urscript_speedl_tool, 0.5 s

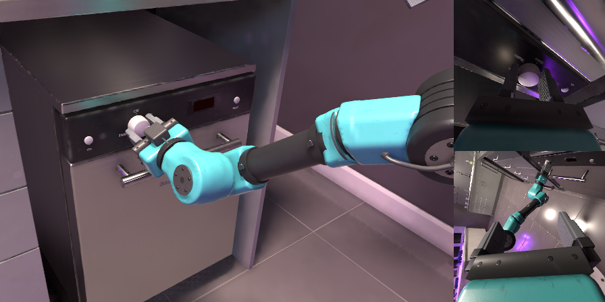R 348 106 776, -86 43 -28, 7 63 77, 94. L -126 413 726, -63 1 78, -70 42 -57, 38. Camera 1056, 5 52 85, 100 -9 0

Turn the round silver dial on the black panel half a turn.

speedl(in_tool([0.000, 0.000, 0.000, 0.00, 0.00, 0.00]), a=5) # right
rq_move(0) # right
speedl(in_tool([0.002, 0.001, -0.001, 0.00, 0.00, 1.37]), a=5) # left
rq_move(179) # left
